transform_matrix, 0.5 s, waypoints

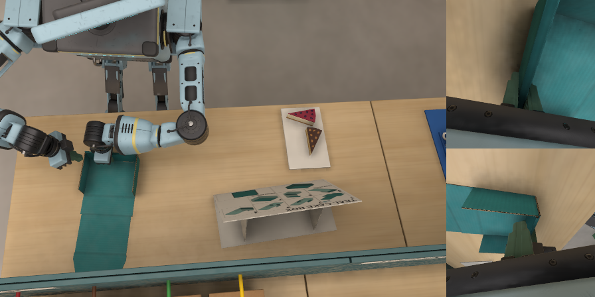R 458 -107 851, -9 37 -92, -93 -36 -6, 0. L 423 -20 767, 0 0 -100, 100 -1 0, 9. Base. Camera 904 338 2090, -37 4 -93, -2 100 5
right matrix: 0.358 -0.930 -0.090 0.458 -0.854 -0.364 0.371 -0.107 -0.378 -0.056 -0.924 0.851; gripper: 0.000
left matrix: 0.014 1.000 -0.003 0.423 1.000 -0.014 -0.002 -0.020 -0.002 -0.002 -1.000 0.767; gripper: 0.009
base: 0.000 0.000 0.000

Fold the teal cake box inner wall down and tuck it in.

right matrix: 0.074 -0.997 -0.026 0.433 -0.907 -0.078 0.414 -0.092 -0.414 -0.006 -0.910 0.842
left matrix: 0.008 1.000 -0.006 0.424 1.000 -0.008 0.005 -0.018 0.005 -0.006 -1.000 0.757; gripper: 0.004
